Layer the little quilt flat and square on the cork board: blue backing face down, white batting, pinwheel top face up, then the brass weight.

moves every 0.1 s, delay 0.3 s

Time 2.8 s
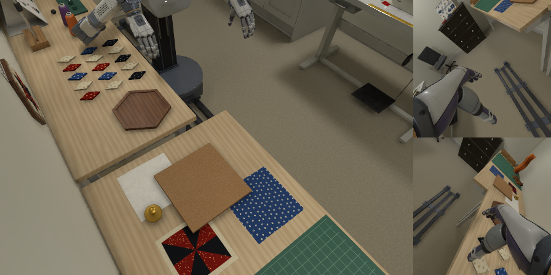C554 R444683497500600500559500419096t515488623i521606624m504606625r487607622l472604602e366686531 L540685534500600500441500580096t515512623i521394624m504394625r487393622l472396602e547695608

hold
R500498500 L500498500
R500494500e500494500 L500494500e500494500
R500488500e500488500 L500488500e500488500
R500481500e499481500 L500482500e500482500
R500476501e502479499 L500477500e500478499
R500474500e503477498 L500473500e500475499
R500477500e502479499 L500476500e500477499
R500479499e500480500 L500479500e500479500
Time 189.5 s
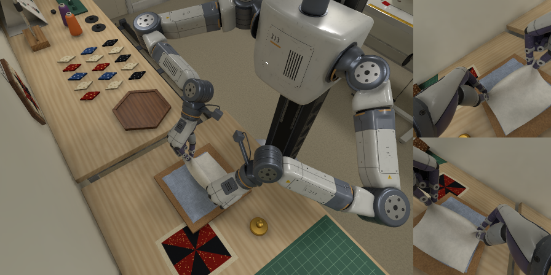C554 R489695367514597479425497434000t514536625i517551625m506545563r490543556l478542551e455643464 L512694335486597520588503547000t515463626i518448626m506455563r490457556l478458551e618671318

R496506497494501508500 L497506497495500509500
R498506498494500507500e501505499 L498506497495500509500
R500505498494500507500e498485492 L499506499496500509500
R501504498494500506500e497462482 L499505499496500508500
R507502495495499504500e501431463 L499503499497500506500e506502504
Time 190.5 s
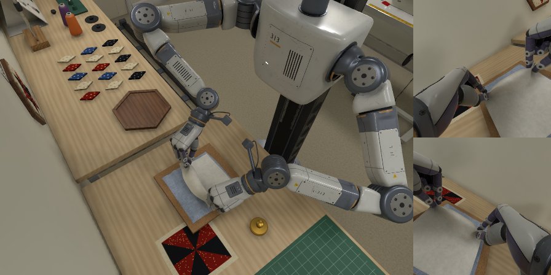C554 R487699364495592462429470437000t514536625i517551625m506545563r490543556l478542551e459617449 L509699332463593509585529544000t515463626i518448626m506455563r490457556l478458551e628676322

L499500500
hold
hold
R502500500 L500500499
hold
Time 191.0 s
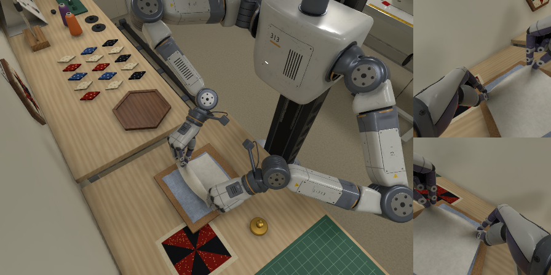C554 R486699365495593462428470437000t514536625i517551625m506545563r490543556l478542551e459616448 L509699333463593509585529544000t515463626i518448626m506455563r490457556l478458551e628676323

hold
hold
hold
hold
hold
hold
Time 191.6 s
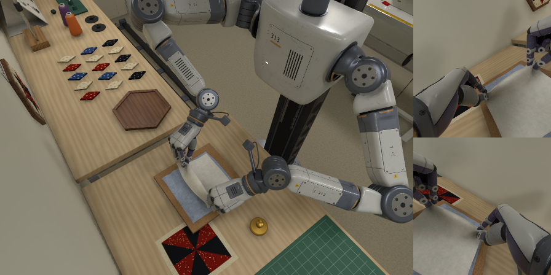C554 R487699365495593463428470437000t514536625i517551625m506545563r490543556l478542551e459616448 L509699332463593509585529544000t515463626i518448626m506455563r490457556l478458551e628676322

hold
hold
hold
hold
hold
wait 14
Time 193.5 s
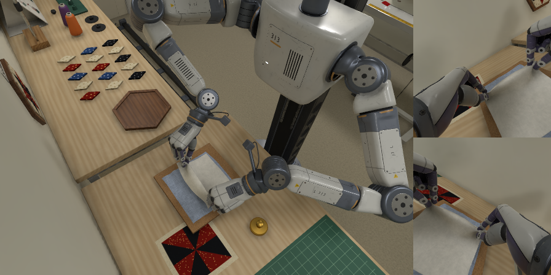C554 R487699365495593463428470437000t513536625i517551625m506545563r490543556l478542551e459616448 L509699332463593509585529544000t515463626i518448626m506455563r490457556l478458551e628676322

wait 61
R500501500500500499500 L500502500
R500503500501500499500 L500504500499500501500
R499506500502500498500 L500507501
R500508500503500497500e498507503 L500509501
R500509500503500497500 L501510501500500501500
R500509500502500497500e497513505 L501510501t501479493
R500509500502500497500 L501509501
R500509501503500497500 L501510501
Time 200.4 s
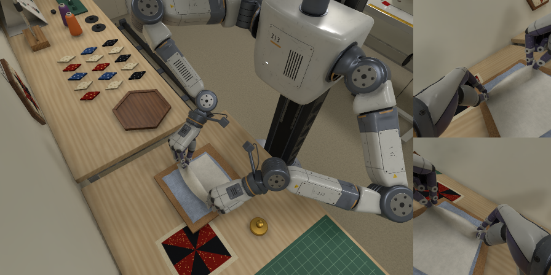C554 R487702365498594466427475436000t513536625i517550625m506545563r490543556l478542551e459618448 L509702333462592508584531544000t515463626i518448626m506455563r490457556l478458551e629678324

R500508500503500497500 L500508500
R499507499502500497500 L499507499500500499500
R498505498502500498500 L498504498
R497503498 L497503498501500499500
L498501498501500499500
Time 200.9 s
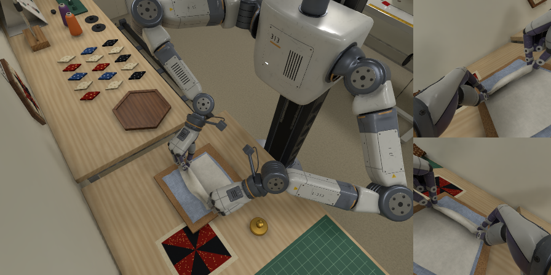C554 R487706365503595470426482435000t513536625i517550625m506545563r490543556l478542551e458621449 L509707333462592508584531544000t515462626i518448626m506455563r490457556l478458551e630680325

R499501499
L500500500
hold
hold
hold
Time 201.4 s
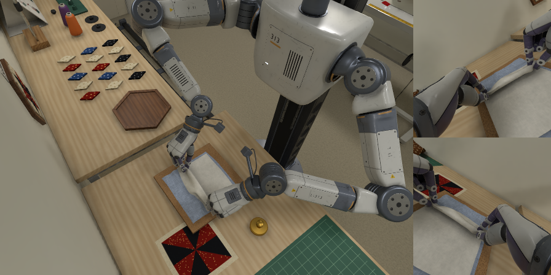C554 R486707364504596471426483435000t513536625i517551625m506545563r490543556l478542551e458621449 L509707332463593509585529544000t515462626i518448626m506455563r490457556l478458551e629680325

hold
R499500501 L499500501
hold
hold
hold
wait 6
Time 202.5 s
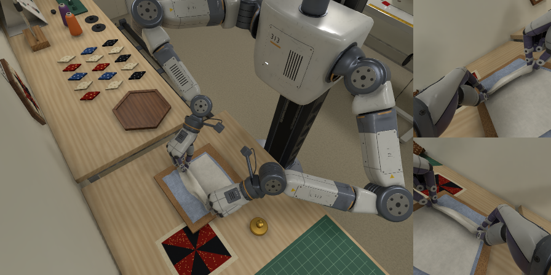C554 R486707364504596471426483435000t513536625i517551625m506545563r490543556l478542551e458621449 L508707332463593509585529544000t515462626i518448626m506455563r490457556l478458551e629680325

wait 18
R495500497 L495500497501500498500
R490499494t503514495i502489495m500500501r500499501l500500501e498505505 L490500494502500496500t501485495i501513495m500500501r500500501l500500501
R486499490500499499500t502501498i500504499m500499506r500500503l501498503e496509510 L486499492503499494500t500499498i499498499m500501505r501503503l501502503
R486500490501498499500t501488499i498518500m500499509r500498508l501497505 L485500492504499493500t500513499i498482501m500501509r501503506l501503505
R487500490501498499500t501485500i498520500m500500507r500499505l500499504 L486500492504498493500t501516499i499481499m500500507r500501505l500501504
R489499491501499499500t501486500i499517500m500500505l500500503 L488499492503498493500t500515499i499484499m500500505r500500504l500501503
R491500493502499498500t500494500i499507500m500500503r500500502l500500502 L491498493503498494500t500507499i500494499m500501503l500500502
R492498494502499497500 L492496494502499495500t500502500m500500502r500500502
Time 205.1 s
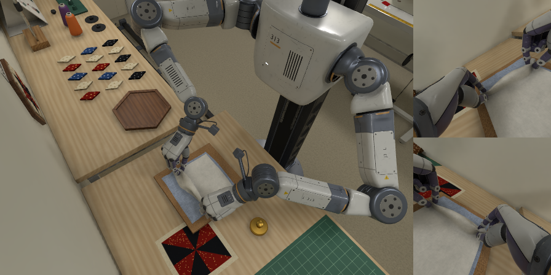C554 R481707361505596472427484434007t515531624i516562625m506544570r490541562l479539555e457623451 L503707330471595513586520546006t515468625i516438626m506456570r491460561l479461555e619679322

R494493495503499496500i500499500r500500502l500500502 L494492495502499496500m500500501r500500502l500500502
R495486496503499496500i500499500 L495487495502500495500r500500502e488488494
R497480498504500496500r500499501 L497481497503500495500l500500502
R497478499504500496500l501500501 L498479498503500495500
R499485499r500499501 L499486500
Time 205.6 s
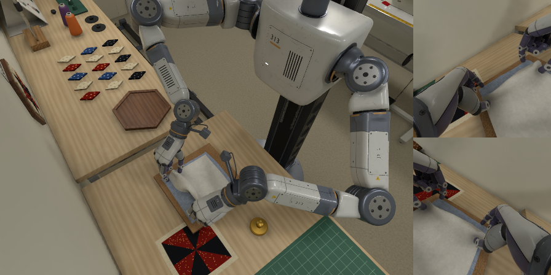C554 R477705358510596475427490432022t515521624i515573625m506544574r490541565l478539558e458618451 L500705327479596517587510549022t515479624i516428625m506456574r490460565l478461558e612676320

hold
hold
hold
R502502502501500499500t500492500i500508500 L503501501501500499500t500508500i500492500
R505505504502500498500 L505503503501500498500
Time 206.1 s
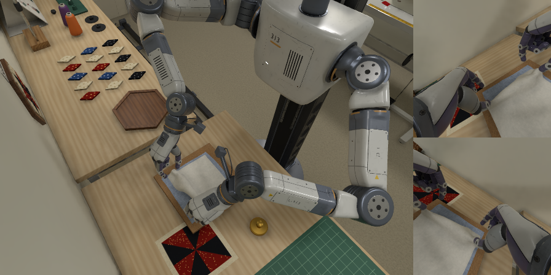C554 R476698357514597479427496431022t515521624i515572625m506544574r490540566l479539560e459612451 L499699326484597520587504549021t515479624i516428625m506456574r490460566l478461560e609673319

R507508504502500498500 L507507504501500498500
R507511504502500498500 L507510505501500498500
R504513502 L506512504501500498500
R502514501 L504513503i499500500
R500514500 L502514502
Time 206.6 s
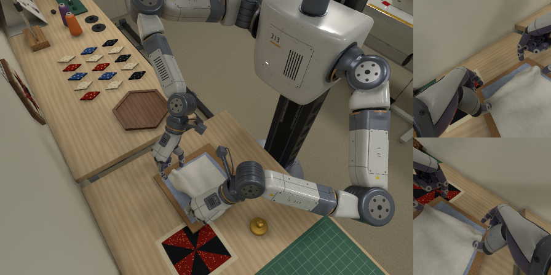C554 R479701359516597481427499431034t514514624i515580625m506544574r490540566l479539560e459613451 L501701328487597521587501549033t515486624i516420625m506456574r490460566l478461560e610673319

R500513501 L501513501
R500510500 L500510501
R500507500 L499507501
R500504500 L499504500
R500501500
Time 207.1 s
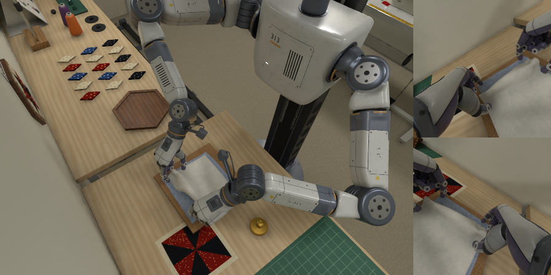C554 R479708359517597482427500431034t515513624i515580625m506544574r490540566l479539560e458618449 L503707329488597521587500549033t515487624i515420625m506456574r490460566l478461560e611675320

L500500500
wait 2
Rt500506500i500495500 L500499500t500495500i500505500
R500499500 L501499501
Ri500495500 Lt500495500i501505500
Rt500504500i500495500 Lt500496500i500505500
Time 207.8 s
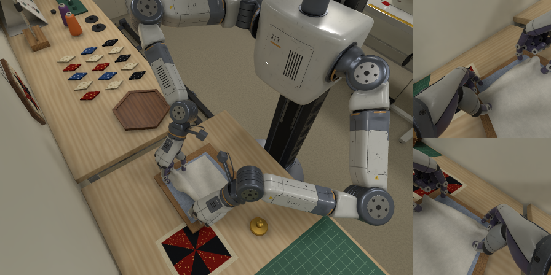C554 R479708359517597482427500431030t515516624i515578625m506544574r490540566l479539560e458619449 L502708329488597521587500549030t515484624i515423625m506456574r490460566l478461560e611676320

Ri500495500 Lt500496500
Rt500503500i500495500 Lt500496500i500504500
Rt500504500i500495500 Lt500496500i500505500
Rt500504500i500495500 Lt500496500
Rt500504500i500495500 Lt500496500i500505500
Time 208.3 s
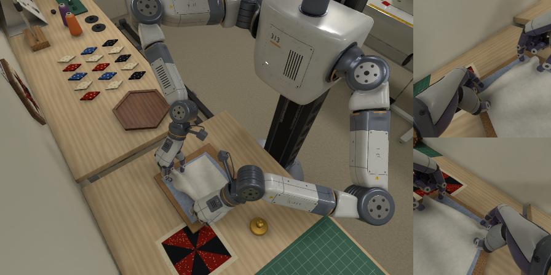C554 R479708359517597482427500431021t515521624i515571625m506544574r490540566l479539560e458619449 L503708329488597521587500549021t515478624i515428625m506457574r490460566l478461560e612676320

Rt500504500i500495500 Lt500495500i500505500
Rt500504500i500495500 Lt500495500i500505500
Rt500504500i500495500 Lt499495500i500505500
Rt500504500i500495500 Lt499496500i500505500
Rt500504500i501495500 Lt500496500i501505500
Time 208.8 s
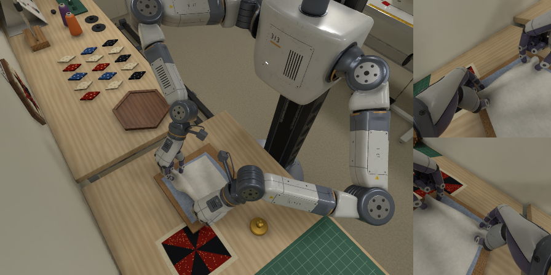C554 R479708359517597482427500431011t515527624i515563626m506544574r490540566l479539560e458619449 L503708329488597521587500549011t516472625i515436625m506457574r490460566l478461560e612676320

Rt500504500i501494500 Lt500495500i501505500
Rt500504500i501494500 Lt500495500i500505500
Rt500505500i501494500 Lt500495500i500505500
Rt500505500i501494499 Lt500495500i501505500
Rt500505500i501494499 Lt500495499i501506499
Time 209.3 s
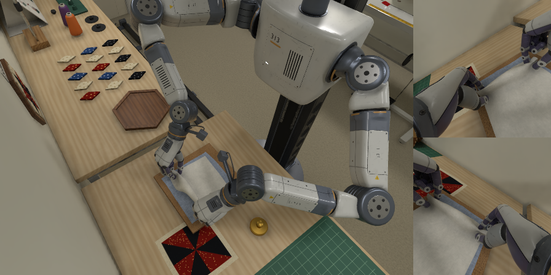C554 R479708359517597482427500431000t515534624i516554626m506544574r490540566l479539560e458619449 L503708329488597521587500549000t515464625i516444626m506456574r490460566l478461560e612676320

Rt500506499 Lt500493499i501507498
Rt500506499i500498499 Lt500492499i501507498
Rt501508498i501493498 Lt500492498l500500499
Rt502512496i502487496m500500497r500500497l500500498 Lt501487495i502514495m500500497r500500498l501500497
Rt502516494i503482493 Lt501482493i503519493r500500497
